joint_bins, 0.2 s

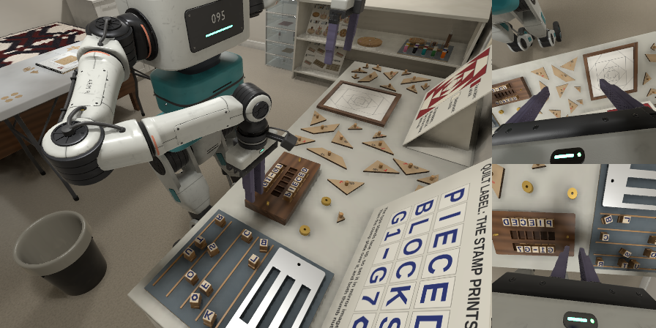R joints 74 46 -84 117 -102 90 70, 392 -175 858, 0 1 -100, 0 -100 -1, 24. L joints 104 77 -82 123 -75 107 -132, 339 340 1037, 0 0 -100, 0 100 0, 128. Torso joints 354. Base. Camera 691 -540 1387, -49 56 -67, 77 63 -4

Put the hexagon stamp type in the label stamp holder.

126 139 131 127 129 127 146 48 128 128 128 128 128 128 128 255 128 128 128 128
